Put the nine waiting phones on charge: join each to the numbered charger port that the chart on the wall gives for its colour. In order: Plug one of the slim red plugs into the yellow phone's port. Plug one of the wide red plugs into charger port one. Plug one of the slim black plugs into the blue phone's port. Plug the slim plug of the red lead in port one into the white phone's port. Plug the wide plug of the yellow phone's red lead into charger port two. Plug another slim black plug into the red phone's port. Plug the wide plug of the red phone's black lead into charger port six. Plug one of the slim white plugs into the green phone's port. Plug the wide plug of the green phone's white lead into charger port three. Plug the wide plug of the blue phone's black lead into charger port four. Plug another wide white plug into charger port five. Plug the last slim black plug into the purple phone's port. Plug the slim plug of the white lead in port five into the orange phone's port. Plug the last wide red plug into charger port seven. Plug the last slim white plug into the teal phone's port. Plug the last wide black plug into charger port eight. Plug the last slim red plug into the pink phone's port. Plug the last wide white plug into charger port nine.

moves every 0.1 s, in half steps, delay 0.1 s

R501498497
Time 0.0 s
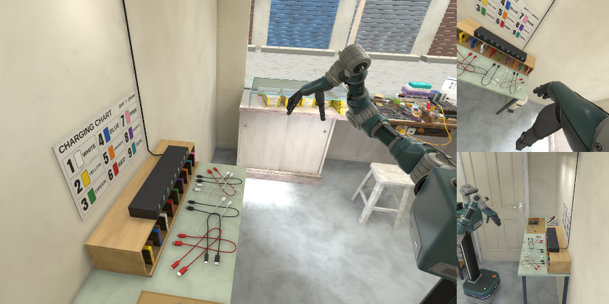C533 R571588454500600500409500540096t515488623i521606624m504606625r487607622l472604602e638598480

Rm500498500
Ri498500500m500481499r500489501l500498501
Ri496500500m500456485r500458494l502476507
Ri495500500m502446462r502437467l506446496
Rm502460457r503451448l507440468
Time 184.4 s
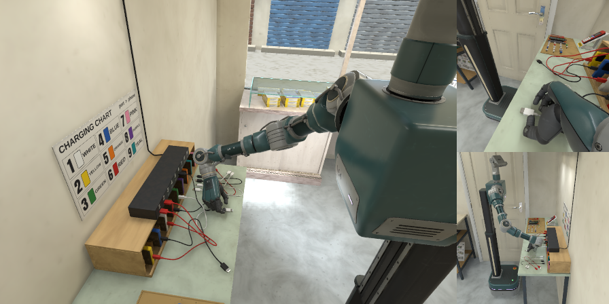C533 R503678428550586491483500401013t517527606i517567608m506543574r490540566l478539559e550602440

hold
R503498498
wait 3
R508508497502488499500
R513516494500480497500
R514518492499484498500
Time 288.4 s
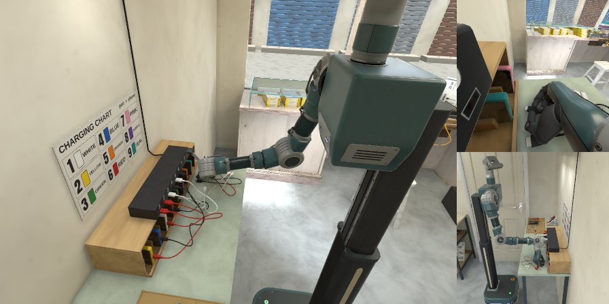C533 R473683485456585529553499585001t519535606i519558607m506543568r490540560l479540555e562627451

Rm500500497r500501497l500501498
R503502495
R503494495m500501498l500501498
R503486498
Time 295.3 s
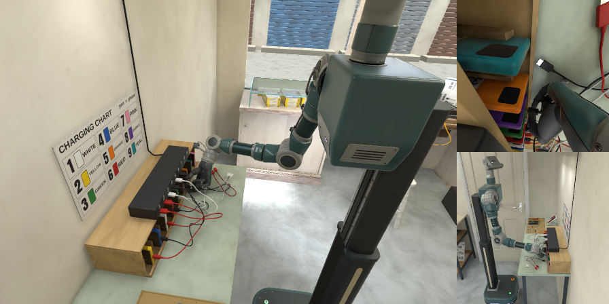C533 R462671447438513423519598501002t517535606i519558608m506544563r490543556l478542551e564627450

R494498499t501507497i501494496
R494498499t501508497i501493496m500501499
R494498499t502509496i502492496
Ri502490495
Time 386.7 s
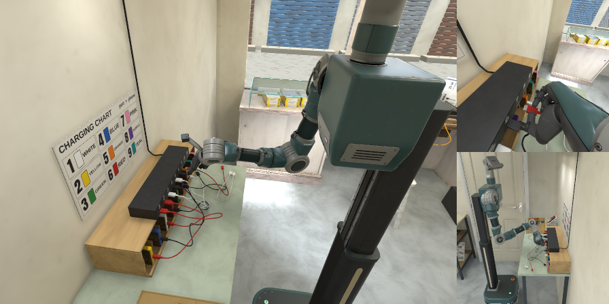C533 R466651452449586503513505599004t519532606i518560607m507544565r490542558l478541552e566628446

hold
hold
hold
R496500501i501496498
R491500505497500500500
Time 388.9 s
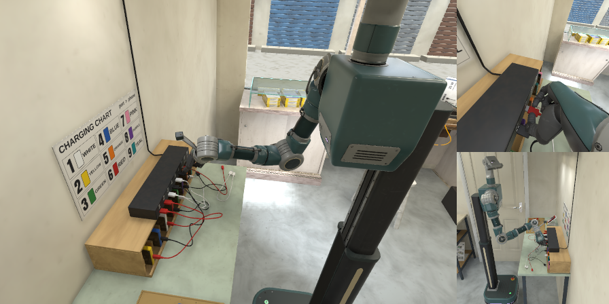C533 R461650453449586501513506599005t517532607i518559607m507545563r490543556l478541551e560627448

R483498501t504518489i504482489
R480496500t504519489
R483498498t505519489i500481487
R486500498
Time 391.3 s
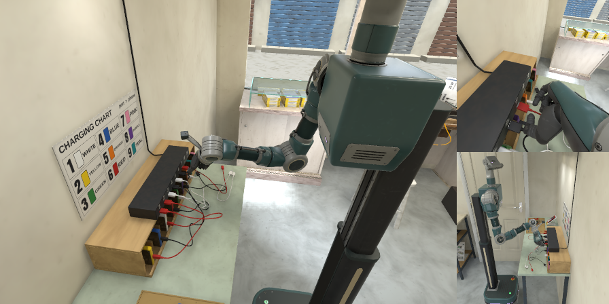C533 R466651452449586500517510598009t518529607i518564608m507543570r490541561l478540555e564628447

Rt499500500r500500502
Rt499503499i500497500m499500502r500500504l501500504
R502500499503500500500t499506499i500495500
R500498497504500499500t500505500
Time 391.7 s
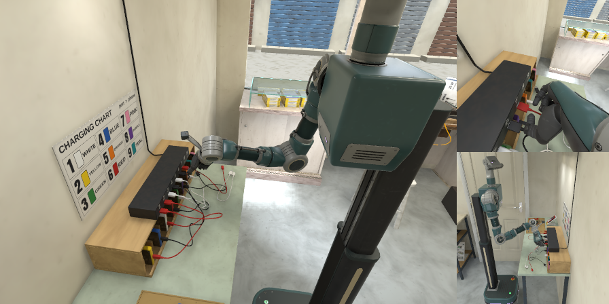C533 R466651452449586500517510598009t517530607i518563608m506544574r490541564l478539558e564628447

R496498498i500495500
R492498496503500500500i500495500
R489500499t500501500i501495500
R487498500t500502500i501495500
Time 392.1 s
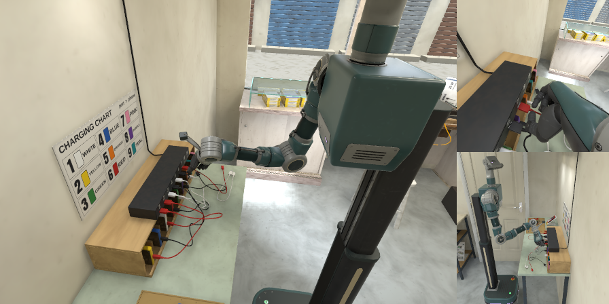C533 R465651452450586502517508598000t517535607i518558608m506543574r490541566l479539560e563628447

R482494499t500503500i501494500
R479494499t500503500
R479494496t501503500i501494499
R478496497t501504500i501494498
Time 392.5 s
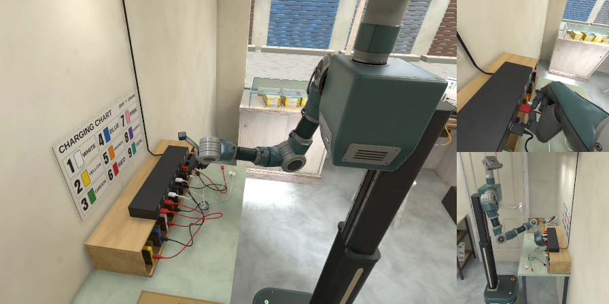C533 R465651453450587503518507598000t517537607i519555609m506543574r490541566l479539560e562628446

Rt501505500
Rt501505499i501494498
Rt501505499
Rt501501499
R479496496t501498499i500501499
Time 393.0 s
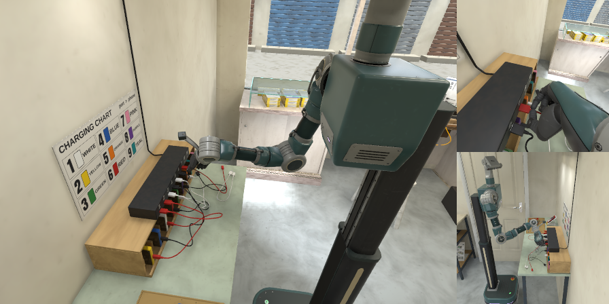C533 R465651453450587503518507598000t517540608i519555609m506543574r490541566l479539560e561628446

R488496497t501493498i499505498
R496496495t501493499i499506499
R503492498t502493500i500505499
R509488498
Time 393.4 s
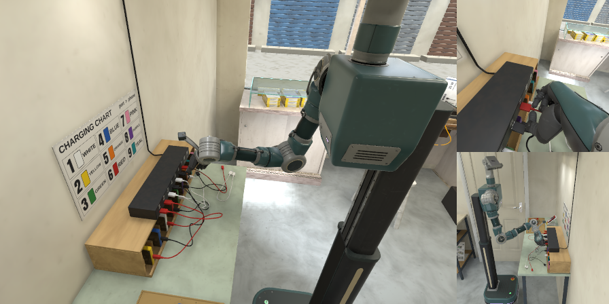C533 R464650452449586502517507598002t517534605i518559607m506543575r490541566l479539560e562628446

R513484497t500500501i500502500
R515482496t499502501i499499501
Rt499503500i500498501
R506494498
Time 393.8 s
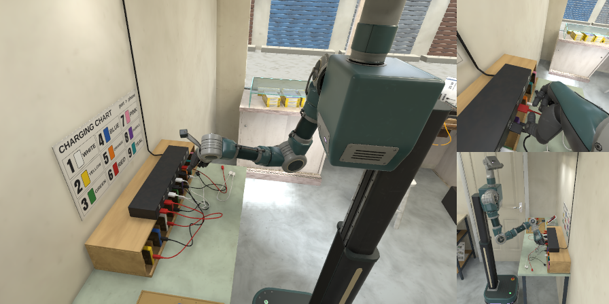C533 R466647452449586502517507598004t518533607i518561608m506543574r490541566l479539560e563628446

Rt500501500i500498500
hold
R501498502t500496500i499504500
R505492516t500490500i499509500e502496519
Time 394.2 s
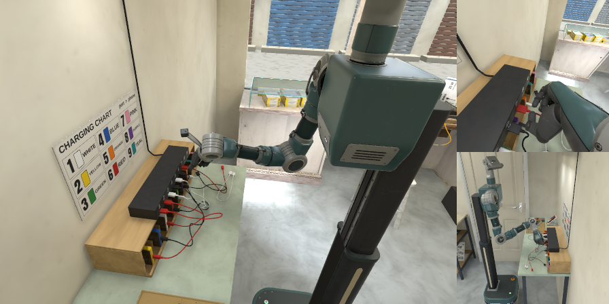C533 R467647452449586502517507598002t517535606i518560608m506543574r490541566l479539560e564628447

R510484535503500500500t499486501i498514500e506494531
R518476555510500500500e514492540
R524476565516500500500t499493500i499506499e522492544
R527492576520504500500t500497499e529490546
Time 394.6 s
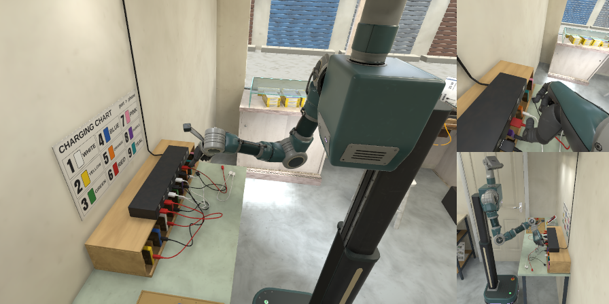C533 R469644461450586506517503598023t517521607i516574608m506543574r490541566l479539560e565627452

R529514582520508500500t500499499e532490541
R527544576517512499500e534494530
R524566563513512500500e531496516
R520580548507512499500e525500506
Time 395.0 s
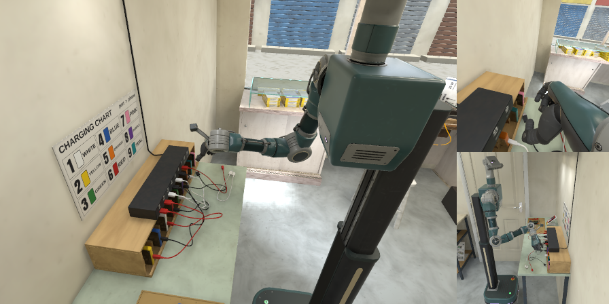C533 R474649477451585519523491597025t517519606i516575607m506543575r490541566l479539560e571626460

R518582536503510500500e518500501
R514578524500508500500
R510568515
R507552505500502500500
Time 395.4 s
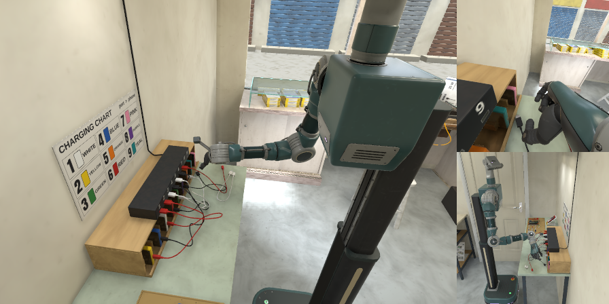C533 R477665485452585524529489595025t517519606i516575607m506543575r490541566l479539560e575626460

R504538499501502502500
R502520496
hold
hold
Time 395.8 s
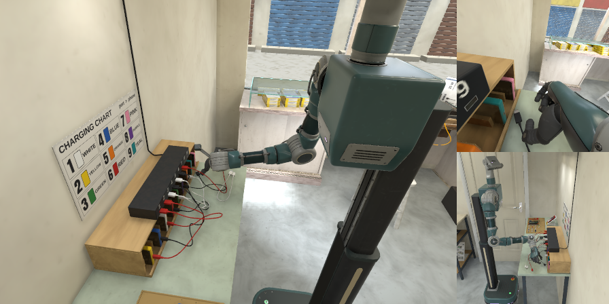C533 R478672485452584525530489595025t517519606i516575607m506543575r490541566l479539560e575626458

hold
R494504489503500498500t499494503i499506503
R489508483506500495500t499489511i499511512
R489514483509500495500t499486516i499513516
R495516491510500497500t499491512
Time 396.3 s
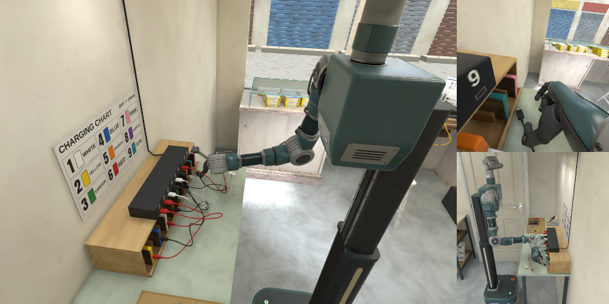C533 R476674483454584527529486595037t516511614i515584617m506543575r490541566l479539560e573627456

R501516494
R503512498
R512506503t500500501
R523500507t500499500
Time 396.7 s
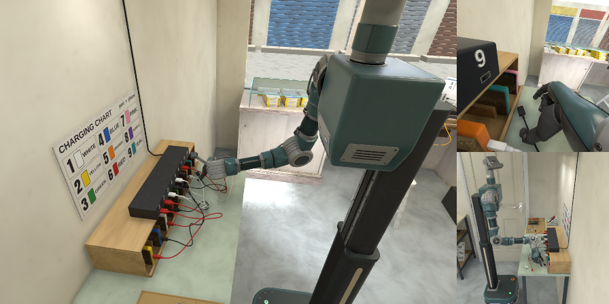C533 R476677483454584530529482594046t516505623i515589624m506543575r490541566l479539560e571627455

R538500516e533496522
R549500520t497499500e544492527
R557500524t496500500e551490526
R561500523t495500500e554490524
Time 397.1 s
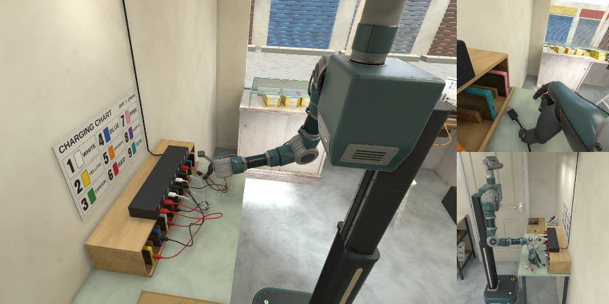C533 R483677486454584530529483594048t516504623i515589624m506543575r490541566l479539560e577626458

R559502523t497501500
R552500520t497501500
R537492514496504501500
R519484505490508503500t497501500
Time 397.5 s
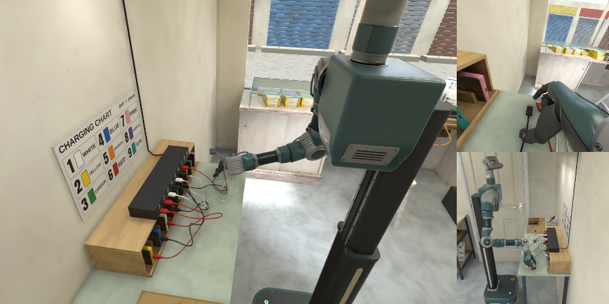C533 R494676491454584529529483594047t515504623i515589624m506543575r490541566l479539560e588624462

R494474492485512504500t499500500
R473476478484514505500t501500500
R448494457485516507500t502500500
R440512443487514506500e433520456
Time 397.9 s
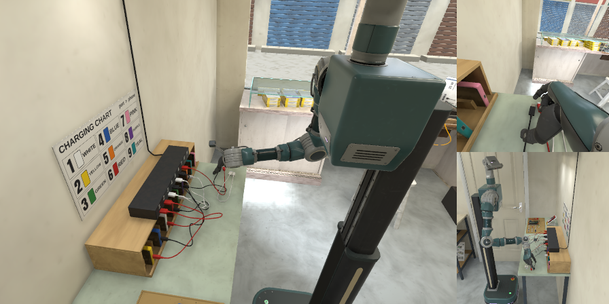C533 R492672489454585524538494592047t513504623i515589624m506543575r490541566l479539560e588625461

R457514455491508505500e451512470
R484506480e480502490
Rt501500500
R504498499500500500500
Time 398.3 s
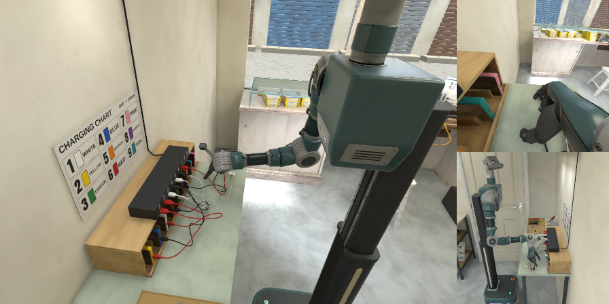C533 R484675482453585522543500590047t514504623i515589624m506543575r490541566l479539560e579628454

R502496499500502500500
R506490498498510501500
R512482496498522501500
R517480492495534504500
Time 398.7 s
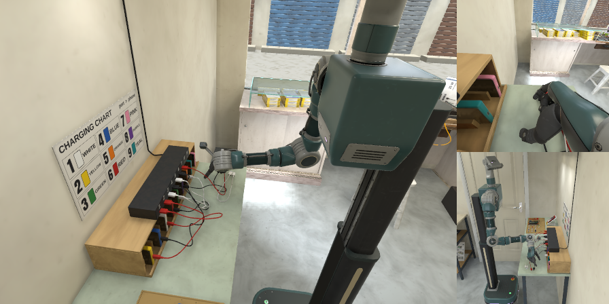C533 R485674482453585524547501588047t515504623i515589624m506543575r490541566l479539560e578628454

R517482489494544505500
R520484490495550507500
R521486488495554507500e462506459
R523490487495556509500e463504460
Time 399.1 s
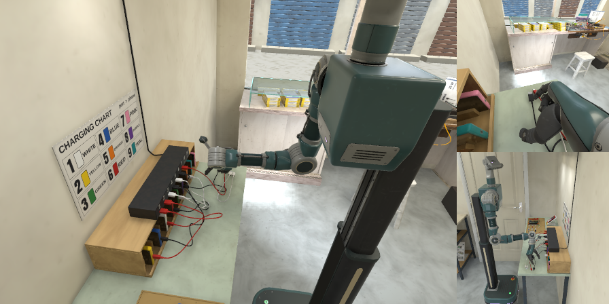C533 R489670481459585534571506570047t515504623i515589624m506543575r490541566l479539560e574629446

R521492488496556511500e462502458
R523496487496556511500e464500457
R521498488497554510500e466498463
R520500490497546510500e471498467
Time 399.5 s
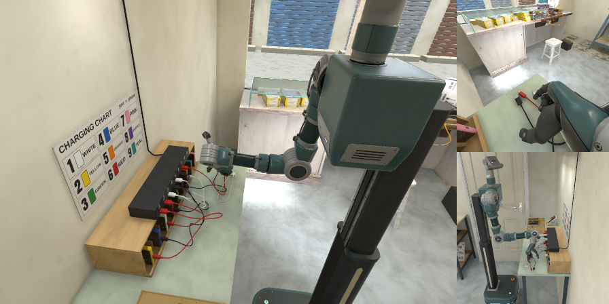C533 R494669479469583545592514536047t515504623i515589624m506543575r490541566l479539560e567630437

R517504489499538508500e477498465
R515510490499528506500e487498474
R514514492501518504500e497500492
R510510497
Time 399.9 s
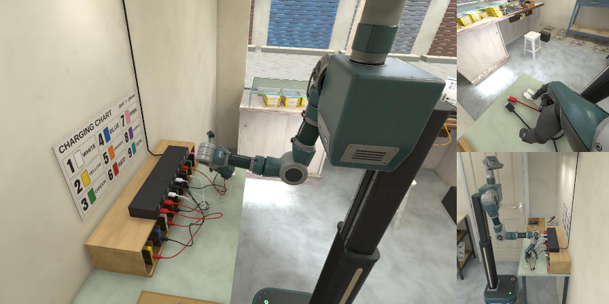C533 R497671477477582552597519513047t515504623i515589624m506543575r490541566l479539560e562630430

R506504498
hold
hold
R500510500500504503500
R500522500499508506500
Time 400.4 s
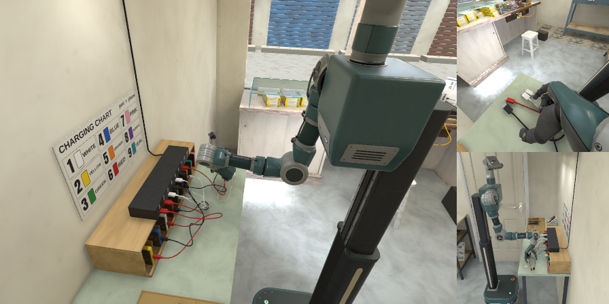C533 R498672477477582552597520511047t515504623i515589624m506543575r490541566l479539560e563630431

R500524500498508504500
R502518499
R509510498500504500500
R518504496500506500500
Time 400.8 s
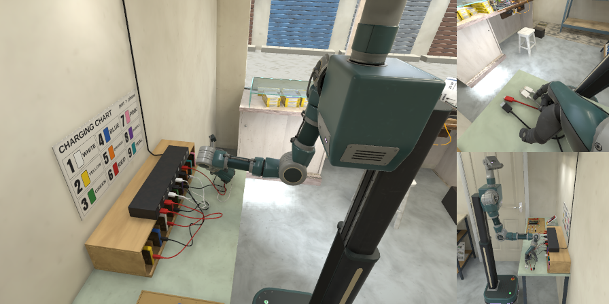C533 R498676478477582553597522507047t515504623i515589624m506543575r490541566l479539560e562630430

R526500497500508500500e510502484
R530500496500508500500e514502479
R532500495501510502500e513500477
R529498495500510500500i499502500e511500481
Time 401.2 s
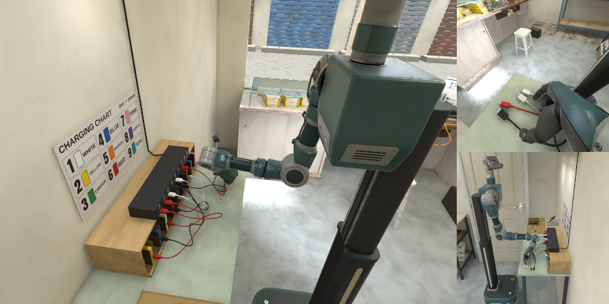C533 R502676477480582554597522502046t515504623i515588624m506543575r490541566l479539560e563630427

R517488499500512497500i499503500
R504478502499512493500
R497480500501510494500i500501500
Ri501499500
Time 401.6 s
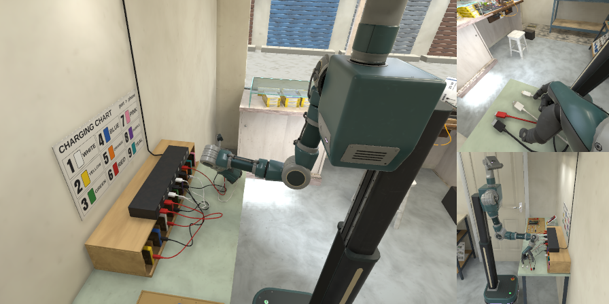C533 R506674478486582555598520494047t515504623i515590624m506543575r490541566l479539560e563630425

hold
Ri500499500
R502500499
R494504499500498503500
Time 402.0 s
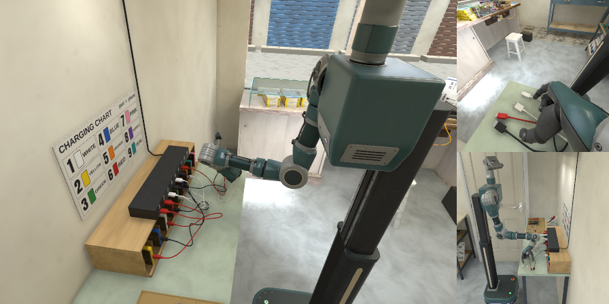C533 R506673477488582555598519492047t515504623i515589624m506543575r490541566l479539560e562629425

R488510501e487496490
R490514500501502502500e481494482
R496516498501504502500e483494478
R508510497501504502500e494498482
